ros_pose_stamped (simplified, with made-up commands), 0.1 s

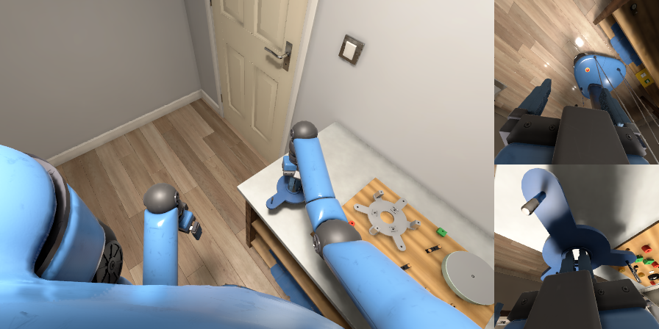R 532 -12 93, -27 -8 -96, 28 -96 0, 11. L 265 287 110, 0 0 -100, 0 -100 0, 94. Base. Camera 99 22 836, 53 17 -83, 31 -95 0
right_pose: {position: {x: 0.5319, y: -0.0122, z: 0.0933}, orientation: {x: 0.979, y: 0.142, z: -0.142, w: 0.021}}
right_gripper: {position: 0.0115}
left_pose: {position: {x: 0.2646, y: 0.2869, z: 0.1098}, orientation: {x: -1.000, y: 0.000, z: 0.000, w: 0.001}}
left_gripper: {position: 0.0940}
base: {forward: 0.0000, left: 0.0000, turn_left: 0.000}

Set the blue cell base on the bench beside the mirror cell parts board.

right_pose: {position: {x: 0.5314, y: -0.0118, z: 0.0976}, orientation: {x: 0.979, y: 0.142, z: -0.143, w: 0.021}}
right_gripper: {position: 0.0260}
left_pose: {position: {x: 0.2640, y: 0.2869, z: 0.1098}, orientation: {x: -1.000, y: 0.000, z: 0.000, w: 0.001}}
base: {forward: 0.0001, left: 0.0001, turn_left: 0.000}
